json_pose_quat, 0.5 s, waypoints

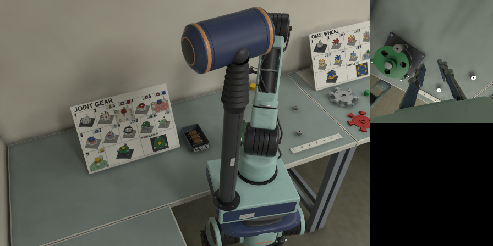R 471 -179 128, 0 0 -100, 89 -45 0, 40. Base. Camera -778 364 1224, 73 -10 -67, -16 -99 -2
{"arm": {"position": [0.471, -0.179, 0.128], "rotation": [0.001, -0.852, -0.523, 0.001], "gripper": 0.040}, "base": [0.000, 0.000, 0.000]}

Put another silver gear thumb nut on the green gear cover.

{"arm": {"position": [0.507, -0.269, 0.115], "rotation": [-0.003, -0.613, -0.790, 0.001]}}
